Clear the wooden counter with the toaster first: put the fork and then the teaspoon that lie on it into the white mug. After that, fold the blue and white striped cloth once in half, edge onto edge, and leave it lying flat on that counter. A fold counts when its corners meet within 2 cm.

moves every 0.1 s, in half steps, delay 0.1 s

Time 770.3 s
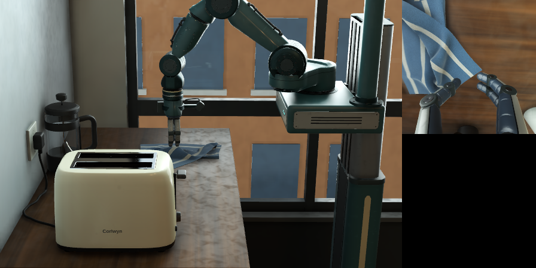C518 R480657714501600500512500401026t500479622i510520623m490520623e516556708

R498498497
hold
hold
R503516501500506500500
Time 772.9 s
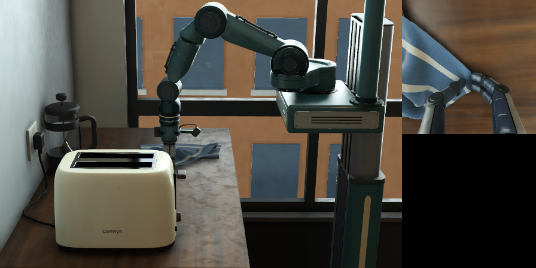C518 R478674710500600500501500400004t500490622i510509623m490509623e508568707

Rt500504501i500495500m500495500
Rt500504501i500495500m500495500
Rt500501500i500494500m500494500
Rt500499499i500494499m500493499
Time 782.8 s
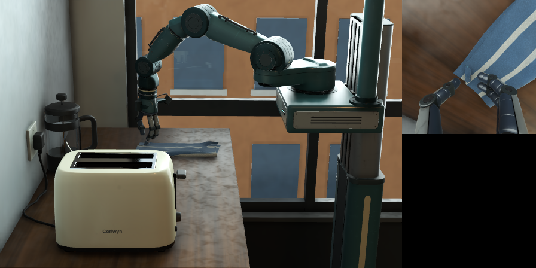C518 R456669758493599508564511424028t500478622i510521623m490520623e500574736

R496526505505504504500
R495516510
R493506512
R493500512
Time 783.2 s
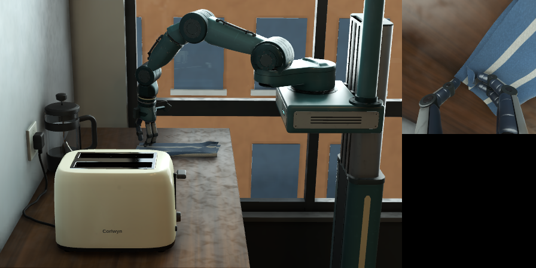C518 R455673760492599511562514423028t500478622i510521623m490520623e499578737

R495496510
R493494512
R495494510
R498496508
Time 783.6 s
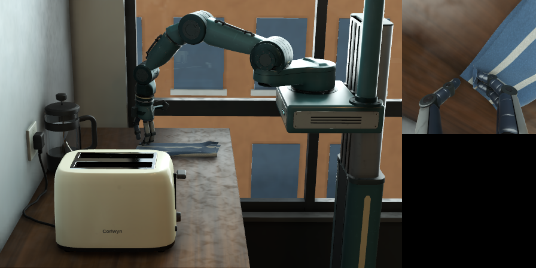C518 R453672762492599511562514423028t500478622i510521623m490520623e498578738

hold
hold
hold
R497500509
R491500515
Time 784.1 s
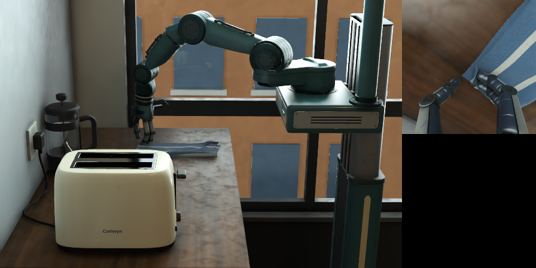C518 R453672762491599511562514423028t500478622i510521623m490520623e498578738

R489502517
R493506514
R495508510
R499508506
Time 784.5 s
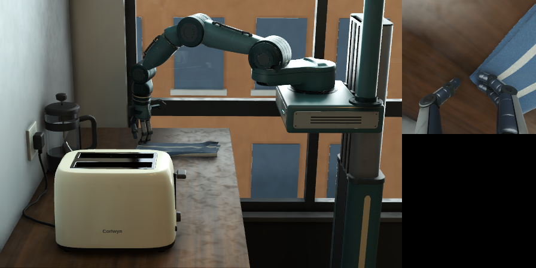C518 R450673765492599511562514423028t500478622i510521623m490520623e497581741

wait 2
R499506503i500501501m500501501
hold
Rm500502501
R501502502t500495500i500506501m500507501
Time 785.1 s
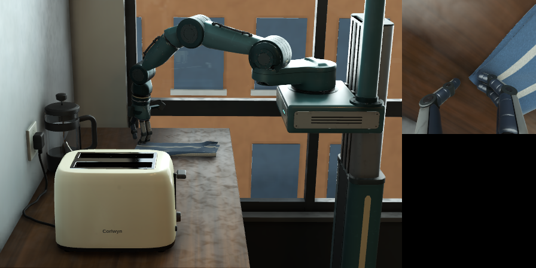C518 R450673765492599511562513423028t500478622i510520622m490520623e496582741

R501484502497500499500t500487500i500517501m500518501
R501460502496500498500t500479500i500529499m500530499
R507438503495500496500t500478500i500527499m500527499
R514428503495500496500i500515499m500514499
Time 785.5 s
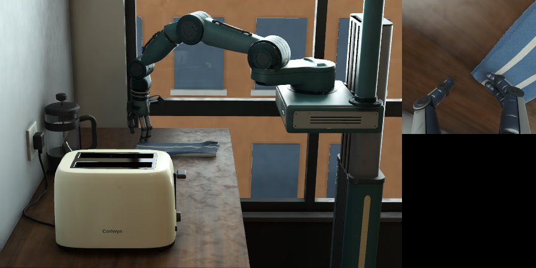C518 R450666766493599508562510422068t500460622i510543623m490543623e498577741

R527424501492504495500i500504500m500504500e522454497
R543422500492508495500m500499500e533446493
R563426502494510494500e544438490
R579430501494514494500m500499500e552436488
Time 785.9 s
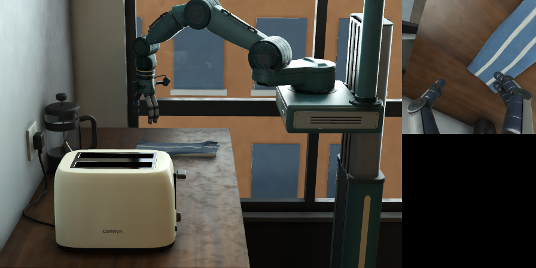C518 R457652766496600504559506420080t500453622i510547623m490548623e502568740

R588436500494516494500
R594442501495516496500
R598454500495516496500
R601462501498518497500
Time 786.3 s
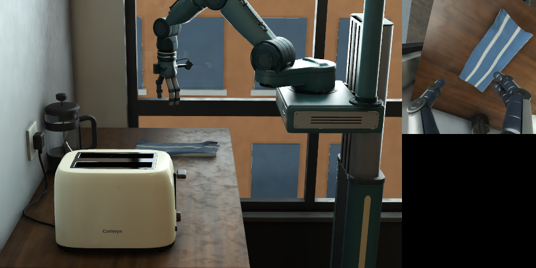C518 R478638765499600500549501413080t500452622i510547623m490547623e519551736

R602472503498518497500
R599480502499516498500
R582488501499514498500
R559492502499510498500
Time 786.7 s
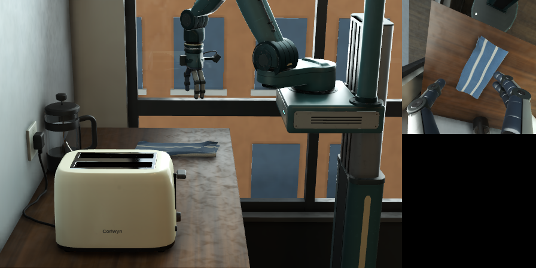C518 R498633765499600500538500407080t500452622i510547623m490547623e532543732

R533496502
R511500502501502497500
hold
hold
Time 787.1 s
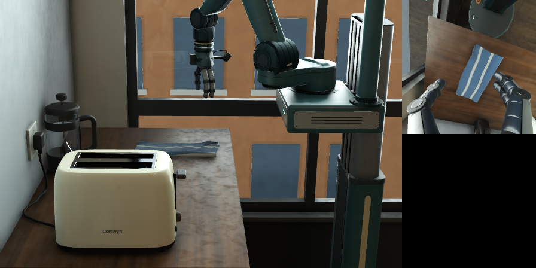C518 R502633765500600500536500407080t500452622i510547623m490547623e534542731

hold
hold
hold
hold
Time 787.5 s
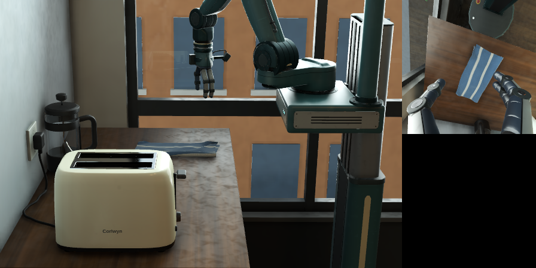C518 R502633765500600500536500407080t500452622i510547623m490547623e533542731

hold
hold
hold
hold
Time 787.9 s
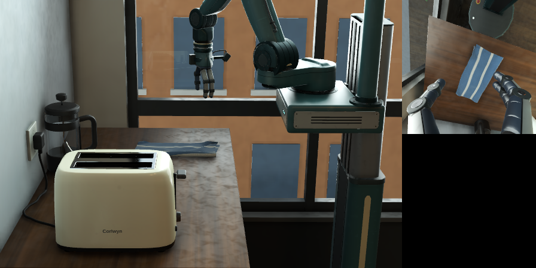C518 R502633765500600500536500407080t500452622i510547623m490547623e533542731

done
